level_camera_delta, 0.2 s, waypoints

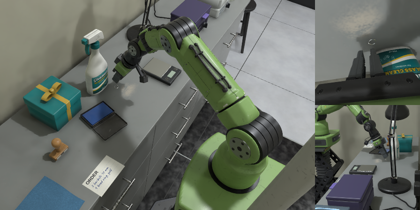R -76 815 855, -36 91 22, -53 0 -85, 15. Camera 855, 8 75 66, 99 -11 0

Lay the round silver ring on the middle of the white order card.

R500501499
